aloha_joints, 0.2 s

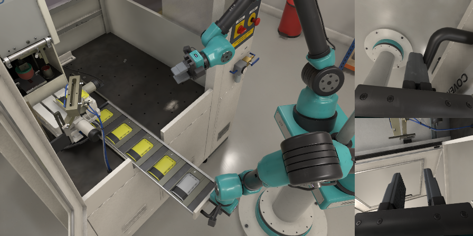R joints 7 18 120 146 32 -93, 629 -209 391, 93 28 -25, -21 -17 -96, 33. L joints -2 51 129 -88 20 129, 516 161 3, -1 1 -100, 63 -78 -1, 0. Camera 761 580 1098, -11 -63 -77, -99 17 0
[-0.031, 0.892, 2.257, -1.532, 0.356, 2.248, 0.00, 0.131, 0.313, 2.099, 2.554, 0.564, -1.626, 0.36]

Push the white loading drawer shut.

[-0.071, 0.912, 2.216, -1.442, 0.357, 2.190, 0.00, 0.131, 0.313, 2.099, 2.553, 0.564, -1.625, 0.36]
